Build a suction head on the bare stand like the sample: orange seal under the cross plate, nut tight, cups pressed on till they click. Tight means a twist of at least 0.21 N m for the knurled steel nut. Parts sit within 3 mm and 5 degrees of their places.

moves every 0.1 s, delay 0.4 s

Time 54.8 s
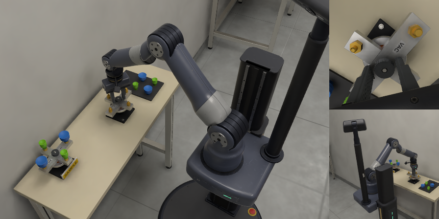C548 R449780521501600501412501453038e501669479

R501500499500504500500
R501500499500523500500
R501500499500544500500
R501500499500553500500
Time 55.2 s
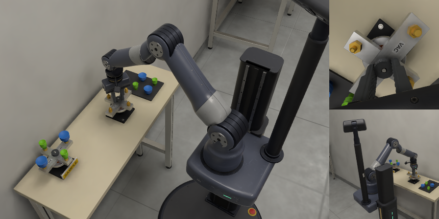C548 R449780521501600501412501453026e501669479

R501500499500555500500
R501500499500555501500
R501500499500555501500
R501500499500556500500
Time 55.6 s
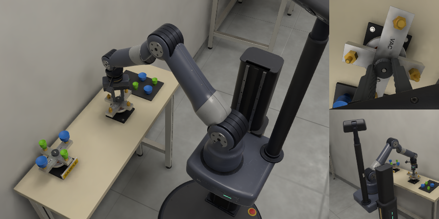C548 R449780521501600501400501507026e501669479

R500499499500555500500
R500499499500556500500
R500499499500555501500
R500499500500556501500
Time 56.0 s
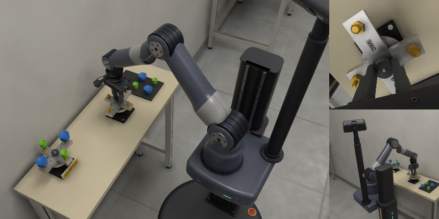C548 R449780521501600501438500578026e501669479

R500499500500555500500
R500499500500555500500
R500499500500555500500
R500499500500556500500
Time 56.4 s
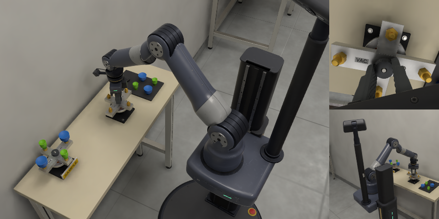C548 R449780521501600501517499599026e501669479

R500499500500556500500
R501499500500555500500
R501499500500555500500
R501499500500556500500
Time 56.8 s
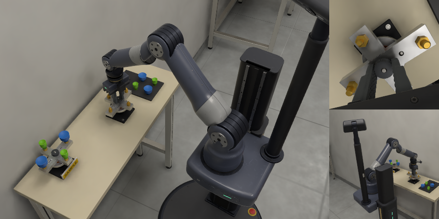C548 R449780521501600501584499554026e501669479

R501499500500555500500
R501499500500556500500
R501499500500555500500
R501499500500556500500
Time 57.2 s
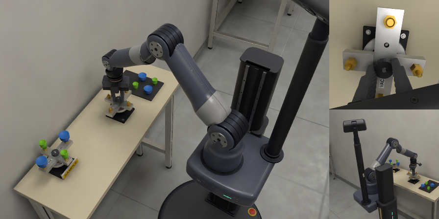C548 R449780521501600501597500474026e501669479

R501499500500555500500
R501499500500555500500
R501499500500551500500
R501499500500532500500
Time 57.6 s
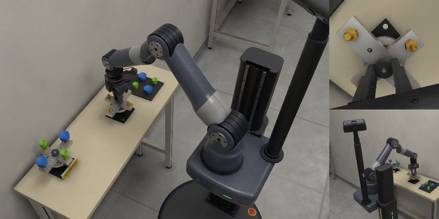C548 R449780521500600501545500411026e501669479

R501499500500512500500
hold
hold
R501499500500499500512
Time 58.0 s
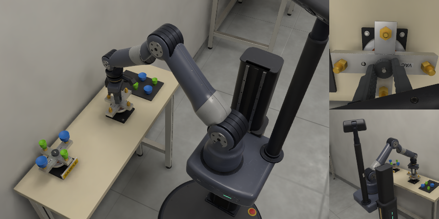C548 R449780521500600501478501402026e501669479

hold
hold
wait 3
R501499499
hold
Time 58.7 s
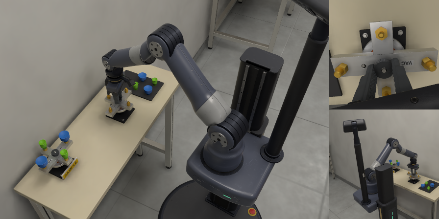C548 R449780521500600501476501403026e501669479

hold
R500500499500496500500
R500500499500489500500
R501500499500472500500
R501500499500455500500
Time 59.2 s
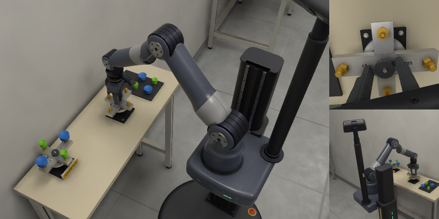C548 R449780521501600501477501403038e501669479

R501499499500446500500
R500499499500445500500
R500499499500444500500
R500500499500444500500
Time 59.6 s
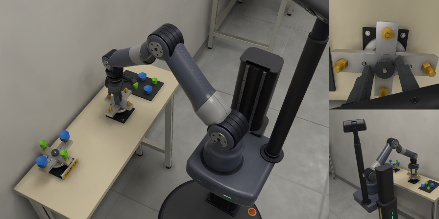C548 R449780521501600501507501400038e501669479

R501500499500445500500
R501500499500444500500
R501499500500444500500
R500499500500445500500
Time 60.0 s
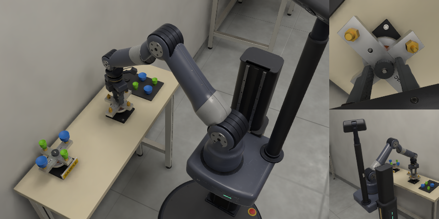C548 R449780521501600501578500438038e500669479

R500499499500446500500
R501499499500445500500
R501499499500444500500
R501500499500445500500
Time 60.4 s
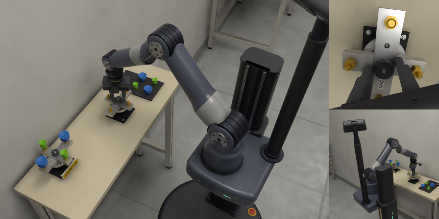C548 R449780521501600501599499517038e501669479

R500500499500445500500
R500499499500445500500
R500499499500445500500
R501499499500444500500
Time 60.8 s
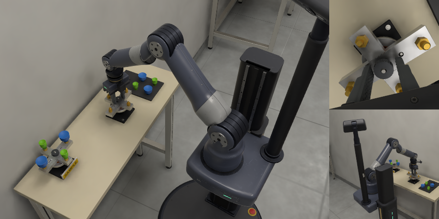C548 R449780521501600501554499584038e501669479

R501500500500444500500
R501500500500445500500
R500499499500446500500
R500499499501444500500
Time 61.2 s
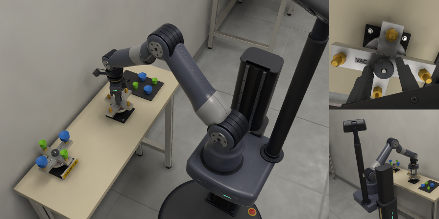C548 R449780521501600501474499597038e501669479

R501499499501445500500
R501499499500445500500
R500499499500445500500
R500500500500449500500
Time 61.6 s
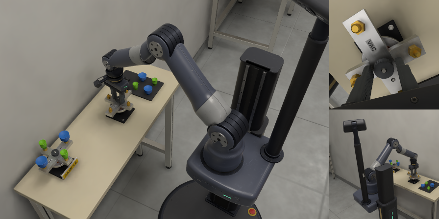C548 R449780521501600501411500545038e500669479

R501500499500468500500
R501499499500488500500
hold
R500499499500501500462
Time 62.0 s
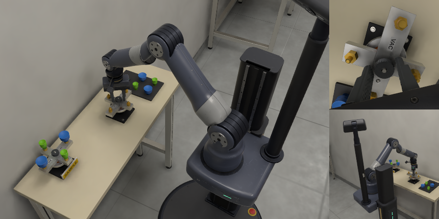C548 R449780521501600501406501465038e500669479

hold
hold
R501500500
R501500500500503500500
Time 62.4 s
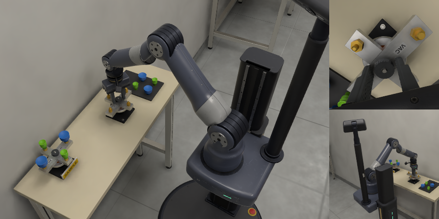C548 R449780521501600501415501448037e501669479

R501500500500523500500
R501500500500544500500
R501500499500553500500
R501500499500555500500
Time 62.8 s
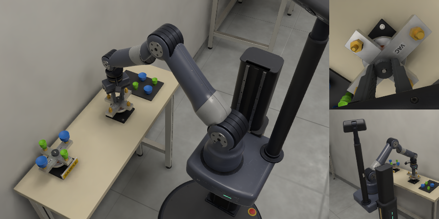C548 R449780521501600501414501449026e501669479

R501500499500556500500
R501500500500555500500
R501500500500555500500
R501500500500556500500
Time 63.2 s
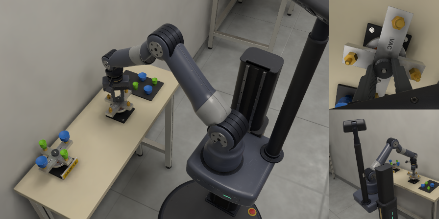C548 R449780521501600501401501510026e501669479

R501500500500556500500
R501500500501555500500
R501500500501556500500
R501500500500556500500
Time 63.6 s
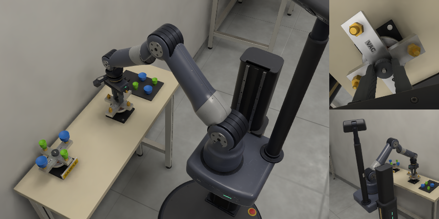C548 R449780521501600501441500581026e501669479

R501499500500555500500
R501499500500555500500
R501499500500556500500
R501499500500556500500
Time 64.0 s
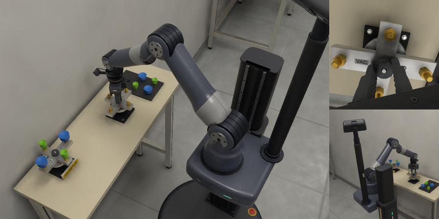C548 R449780521501600501520499598026e501669479

R501499500500556500500
R501499500500555500500
R501499500500555500500
R501499500500556500500
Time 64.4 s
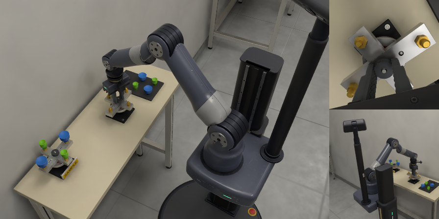C548 R449780521500600501586499550026e501669479

R501499500500555500500
R501499500500556500500
R501499500500555500500
R501499500500556500500
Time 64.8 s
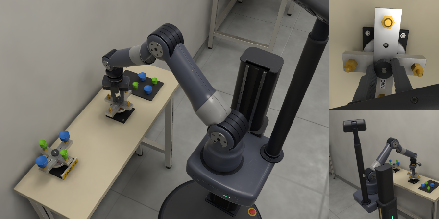C548 R449780521500600501595500470026e501669479

R501499500500555500500
R501499500500551500500
R501499500500533500500
hold
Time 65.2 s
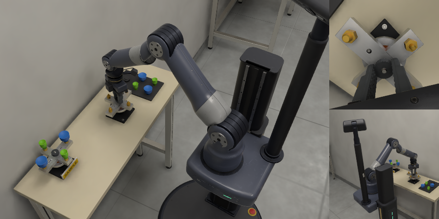C548 R449780521500600501541501409026e501669479

hold
R501499500500500500500
hold
R501499500500499500512
